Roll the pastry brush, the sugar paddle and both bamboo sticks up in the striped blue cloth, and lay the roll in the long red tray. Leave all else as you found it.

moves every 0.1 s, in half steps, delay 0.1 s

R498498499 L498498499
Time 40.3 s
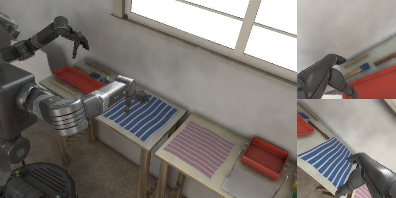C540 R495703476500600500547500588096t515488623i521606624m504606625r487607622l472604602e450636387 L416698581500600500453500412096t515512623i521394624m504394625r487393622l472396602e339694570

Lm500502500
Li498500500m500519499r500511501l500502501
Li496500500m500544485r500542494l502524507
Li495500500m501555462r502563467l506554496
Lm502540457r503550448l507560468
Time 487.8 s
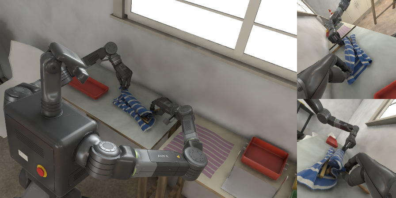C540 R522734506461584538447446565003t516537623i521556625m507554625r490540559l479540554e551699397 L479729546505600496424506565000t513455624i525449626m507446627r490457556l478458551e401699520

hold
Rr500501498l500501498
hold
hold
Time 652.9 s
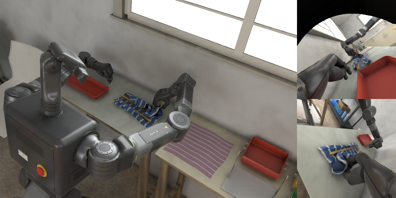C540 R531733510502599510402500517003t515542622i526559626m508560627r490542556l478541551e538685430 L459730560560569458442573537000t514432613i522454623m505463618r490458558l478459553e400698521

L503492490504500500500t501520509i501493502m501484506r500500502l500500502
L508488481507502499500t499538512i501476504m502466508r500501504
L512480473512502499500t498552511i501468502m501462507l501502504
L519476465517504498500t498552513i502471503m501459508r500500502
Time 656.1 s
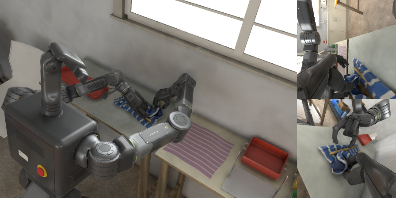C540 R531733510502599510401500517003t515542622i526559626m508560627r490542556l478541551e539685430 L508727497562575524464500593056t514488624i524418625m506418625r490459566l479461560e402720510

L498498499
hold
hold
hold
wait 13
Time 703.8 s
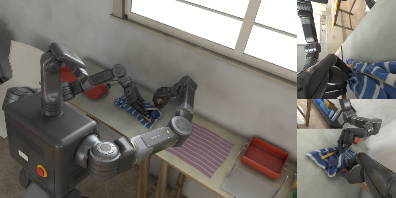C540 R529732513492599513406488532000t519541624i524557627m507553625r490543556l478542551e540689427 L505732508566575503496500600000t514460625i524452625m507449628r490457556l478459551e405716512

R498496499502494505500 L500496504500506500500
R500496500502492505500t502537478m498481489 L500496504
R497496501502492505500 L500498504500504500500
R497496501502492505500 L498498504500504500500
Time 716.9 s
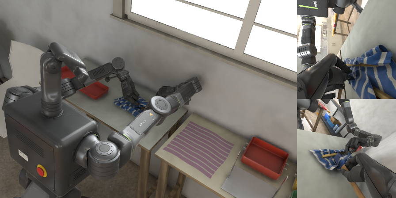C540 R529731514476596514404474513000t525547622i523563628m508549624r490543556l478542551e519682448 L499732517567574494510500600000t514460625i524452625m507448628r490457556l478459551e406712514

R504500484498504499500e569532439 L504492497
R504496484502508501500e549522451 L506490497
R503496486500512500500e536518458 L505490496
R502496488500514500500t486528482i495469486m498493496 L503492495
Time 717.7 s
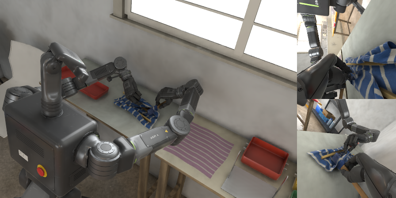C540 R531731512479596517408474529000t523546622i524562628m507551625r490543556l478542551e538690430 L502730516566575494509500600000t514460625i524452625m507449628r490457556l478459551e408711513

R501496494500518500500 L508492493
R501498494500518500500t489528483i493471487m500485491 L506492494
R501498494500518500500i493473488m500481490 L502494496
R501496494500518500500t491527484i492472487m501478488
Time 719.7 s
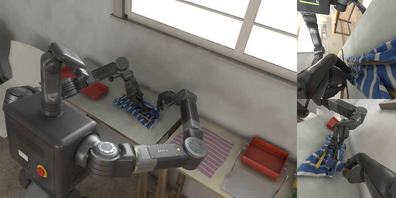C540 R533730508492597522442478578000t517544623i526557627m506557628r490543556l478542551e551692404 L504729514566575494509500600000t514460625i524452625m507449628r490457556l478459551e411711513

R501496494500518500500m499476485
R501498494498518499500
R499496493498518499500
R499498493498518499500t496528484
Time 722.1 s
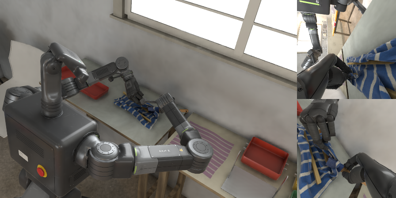C540 R533731503507598517511482598000t517542623i525556626m506555627r490543556l478542551e554686396 L504729514566575494509500600000t514460625i524452625m507449628r490457556l478459551e411711513

R496496495500514500500
R497496496500512500500
R497498496500508500500
R499500497500506500500t499532483i493475487m499479486
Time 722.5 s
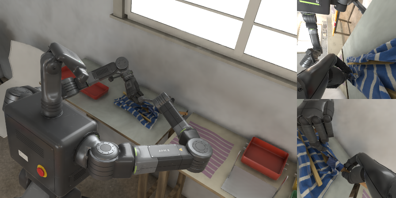C540 R532730502508598516520483596000t518542624i525556626m506554626r490543556l478542551e554687398 L504729514566575494509500600000t514460625i524452625m507449628r490457556l478459551e411711513

hold
hold
hold
hold
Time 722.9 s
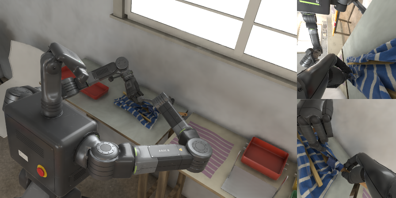C540 R532731502508598516522483596000t519541624i525556626m505554626r490543556l478542551e554687398 L504729514566575494509500600000t514460625i524452625m507449628r490457556l478459551e411711513

hold
hold
hold
hold
hold
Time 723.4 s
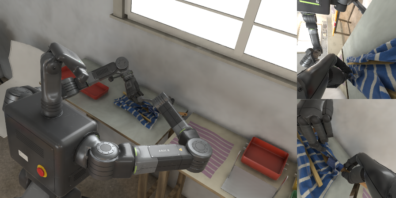C540 R532731502508598516522483596000t519541624i525556626m505554626r490543556l478542551e554687398 L504729514566575494509500600000t514460625i524452625m507449628r490457556l478459551e411710513

hold
hold
hold
hold
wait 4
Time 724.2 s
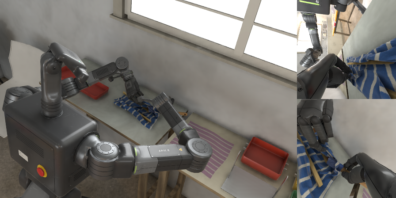C540 R532731502508598516522483596000t519541624i525556626m505554626r490543556l478542551e554687398 L504729514566575494509500600000t514460625i524452625m507449628r490457556l478459551e411711513

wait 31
R501498498
hold
hold
hold
hold
hold
hold
hold
hold
hold
hold
hold
hold
hold
hold
hold
hold
hold
hold
hold
hold
hold
hold
hold
hold
hold
L495496502
R502498496
R505498496 L492496502
R506500494 L490496502
R507500495e501492498 L490496502
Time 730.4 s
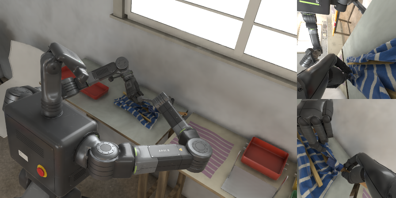C540 R532730502508598516522483596000t519541624i525556626m505554626r490543556l478542551e554687398 L504729514566575494509500600000t514460625i524452625m507448628r490457556l478459551e411711513

L489498503
R509498496
L488498505
R512500495 L488496505
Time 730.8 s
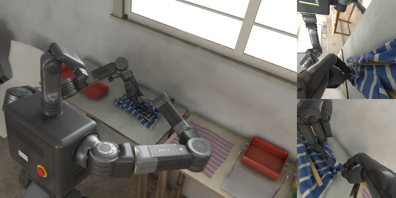C540 R532730502507598516522483596000t519541624i525556626m505554626r490543556l478542551e554686397 L504729514566575494509500600000t514460625i524452625m507448628r490457556l478459551e410711513

Rt497532483i492474487 L486496504
R512498495 L486498504
R513500493 L484498505
R515500492
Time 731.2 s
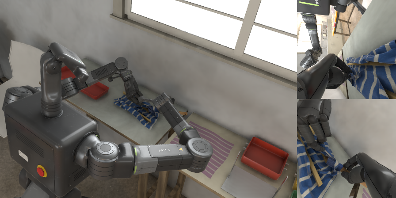C540 R532730502507598516521483596000t519541624i525556626m505554626r490543556l478542551e554686397 L503729514566575494510500600000t514460625i524452625m507448628r490457556l478459551e410711513

L483498507
R517500493
R518500491 L483498507
Rt502538478i493477489m499480488 L483496507
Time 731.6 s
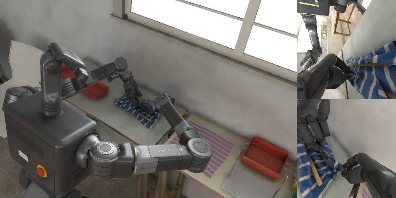C540 R533730502507598516521482596000t519541624i525556626m506554626r490543556l478542551e554686397 L503729514566574494510500600000t514460625i524452625m507448628r490457556l478459551e409711513

R518500491 L482498509
R520500492 L481498510
R523500492 L479498509
L480498508
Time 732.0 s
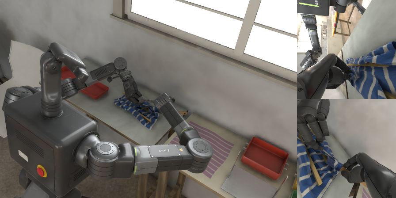C540 R533730502507598517520482596000t522543624i526557627m506554626r490543556l478542551e554686397 L502729514567574494510500600000t514460625i524452625m507447629r490457556l478459551e409712513

R523500492 L480498508
R525500491 L479498509
L477498508
R527500492
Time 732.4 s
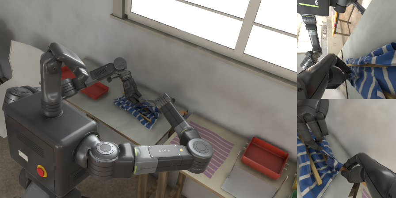C540 R533730501506598516520483596000t522543624i526557627m506554626r490543556l478542551e554686396 L502730514567574493510500600000t513459625i524452625m507447629r490457556l478459551e408712513

Lm496527482
hold
Lt508457475
hold
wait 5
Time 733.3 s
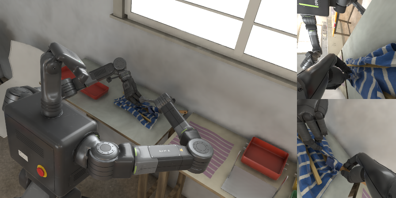C540 R533730501506598516520483596000t523544623i526557627m506555626r490543556l478542551e554686396 L502730514567574493510500600000t513459625i524452625m507446629r490457556l478459551e408712513

hold
hold
hold
hold
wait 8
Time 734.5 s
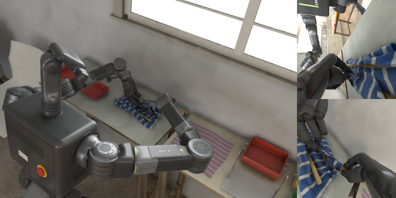C540 R533730501506598516520483596000t523544623i526557627m506555626r490543556l478542551e554686396 L502730514567574493510500600000t513459625i524452625m507446629r490457556l478459551e408712513

hold
hold
hold
hold
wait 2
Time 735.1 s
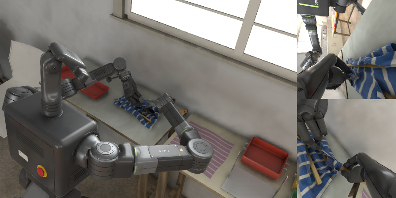C540 R533730501506598516520483596000t523544623i526558627m506555626r490543556l478542551e554686396 L502730514567574494510500600000t513459625i524452625m507446629r490457556l478459551e408712513

hold
hold
hold
hold
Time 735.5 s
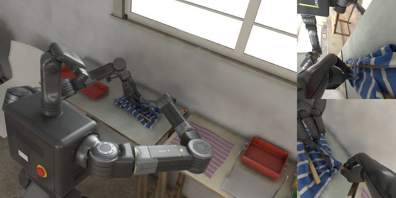C540 R535730501507598516521483596000t525545623i526558627m506555627r490543556l478542551e555686396 L501730515566575494509500600000t513459625i524452625m507446629r490457556l478459551e407712513

R514498494 L486496506
R517498493
R520500492 L483496507
Rt495532480m498480487 L483496507
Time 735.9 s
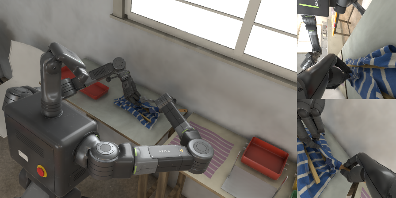C540 R534730501507598516520483596000t526546623i526558627m506554626r490543556l478542551e555686395 L501730515566574494509500600000t513459625i524452625m507446629r490457556l478459551e407712513

R522502493 L481496506
R522500493 L481496506
R523500492 L480496508
R524500493 L480498508
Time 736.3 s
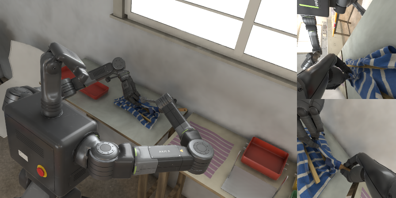C540 R535730501506598516520483596000t527546622i526558627m507553626r490543556l478542551e555686395 L500730515567574494509500600000t513459625i524452625m507446629r490457556l478459551e407712513

R525500491 L479498509
R527500492
R527500492 L479496509
R528500490 L477496508
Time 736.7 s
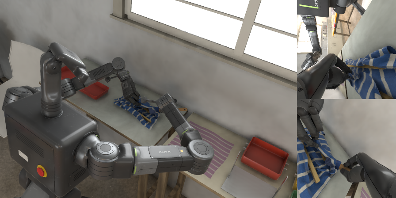C540 R535730501506598516520483597000t528547622i526559627m507553626r490543556l478542551e555686395 L500730515567574494510500600000t512459625i524452625m507446630r490457556l478459551e406713513

R528500490
R525500491 L477496508t511459476
R517500493
R521500491 L480496508
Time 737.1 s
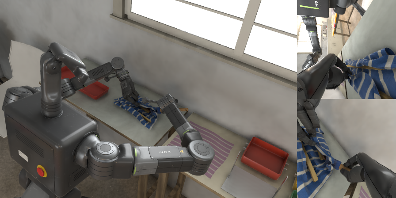C540 R537730500507598516520483596000t527547622i526559627m507553626r490543556l478542551e555686394 L499730515566574494509500600000t507455623i523457623m507444630r490457556l478459551e405713514

R520500492
R524500493 Lm495531480
Lt515464479
hold
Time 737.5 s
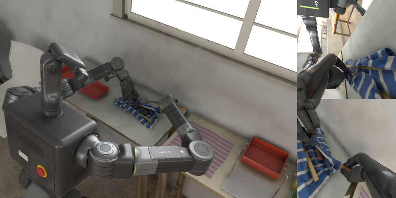C540 R536730500506598516520483597000t528547622i526559627m507554626r490543556l478542551e555686394 L499730515567574494509500600000t504452621i521460622m508443631r490457556l478459551e405713514

hold
hold
hold
hold
hold
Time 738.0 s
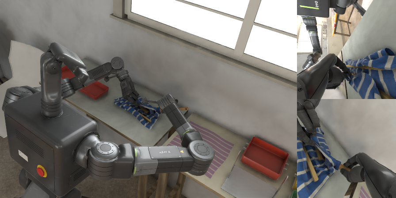C540 R536730500506598516520483597000t528547622i526559627m507553626r490543556l478542551e555686394 L499730515567574494509500600000t504451621i521460622m508442631r490457556l478459551e405713514

hold
hold
hold
hold
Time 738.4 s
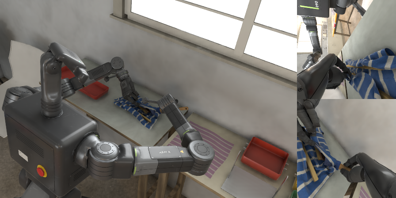C540 R536730500506598516520483597000t528547622i526559627m507553626r490543556l478542551e555686394 L499729515567574494509500600000t504451621i521460622m508442631r490457556l478459551e405713514

hold
Li495511493
hold
hold
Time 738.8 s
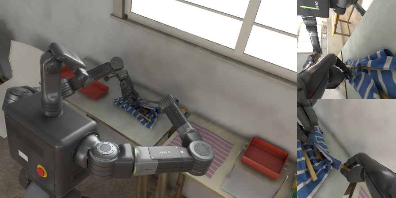C540 R537730500506598516520483596000t528547622i526559627m507552625r490543556l478542551e555686394 L498730515567574494509500600000t504451621i521460622m508442631r490457556l478459551e405713514

Li496510494
hold
hold
hold
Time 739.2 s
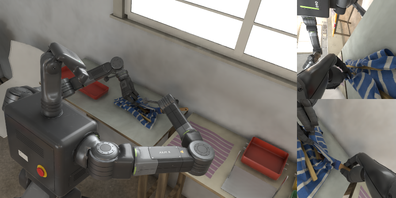C540 R537730500506598516520483596000t528547622i526559627m507552625r490543556l478542551e555686394 L498730515567574494509500600000t504451621i521460621m508442631r490457556l478459551e405713514

hold
hold
hold
hold
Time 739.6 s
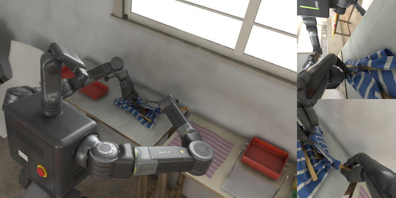C540 R537730500506598516520483596000t528547622i526559627m507552625r490543556l478542551e555686394 L498730515567574494509500600000t504451621i521460622m508442631r490457556l478459551e405713514

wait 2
R520498492
L483498507
R523498492 L480498508
L477500508
R524498493
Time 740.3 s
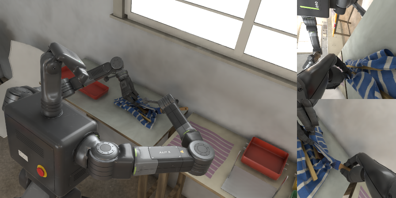C540 R537730500506598516520483597000t528547622i526559627m507552625r490543556l478542551e555685394 L498730515567574494509500600000t504451621i521460622m508442631r490457556l478459551e405713514

R525498491
L479500509i496511493
R527498492
R527498492 L476500510
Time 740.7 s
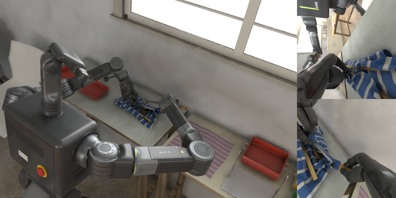C540 R537730500506599516519483597000t528547622i526559627m507552625r490543556l478542551e555685393 L498730515567574494509500600000t504450621i521461621m508442631r490457556l478459551e404713514

R528498490 Li496510494
R528496490 L476500510
R531496489 L476500510
hold
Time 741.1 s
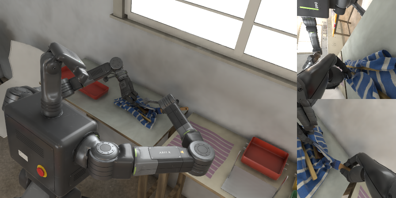C540 R537730500506599516519483597000t529547622i526559627m507552625r490543556l478542551e555685393 L497730516567574494509500600000t503448620i521462621m508442631r490457556l478459551e404713514

R530498491 L476498510t518470482
R527498492 L477500508t518474484i498505497
L476500510
R530496491 L475500509
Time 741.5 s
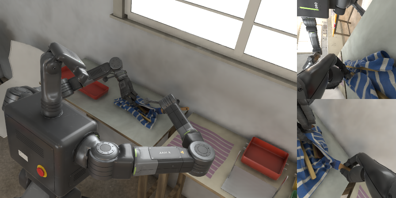C540 R538730499507599516519483597000t529547622i526559627m507552625r490543556l478542551e555685393 L497730516567574494509500600000t501444618i519466618m508442631r490457556l478459551e403713514

L474500511
R531496489 Lt518475485
R531496489
L475500509
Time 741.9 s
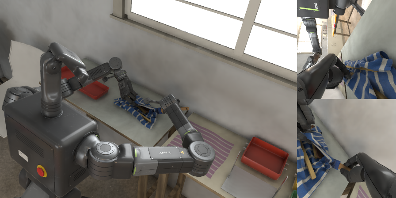C540 R538730499506599516519483597000t529547622i526559627m507551625r490543556l478542551e555685393 L496730516567574494509500600000t501443617i518467618m508442631r490457556l478459551e403714514

hold
hold
Li499503498
hold
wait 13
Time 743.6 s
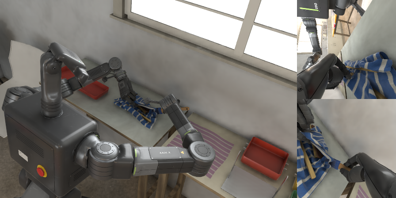C540 R539730499506599516519483597000t529547621i526559627m507551625r490543556l478542551e555685392 L496731516567574494509500600000t501442617i518468617m508441631r490457556l478459551e402714514

hold
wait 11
R532498492 L476498510
R532498490
R532498490 L474496511
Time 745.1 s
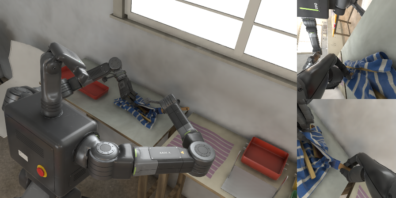C540 R539730499506599516519483597000t529547621i526559627m507551625r490543556l478542551e555685392 L496731516567574494509500600000t501442617i518470616m508441631r490457556l478459551e402714514

R532498490 L474496511
R533498488 L474494511
R535498489 L474494511
R536498487 L473494513
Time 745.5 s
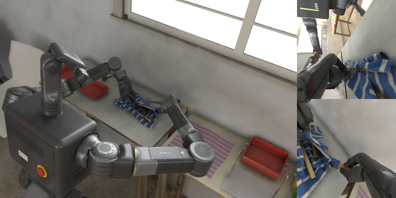C540 R539730499506599516519483597000t530547621i526559627m507551624r490543556l478542551e555685392 L496730516567574494509500600000t501442617i518470616m508441631r490457556l478459551e402714514

R537498490 L471494512
R536498487 L471494512
R535500489
R523500492t491531481m498487491 L479492509
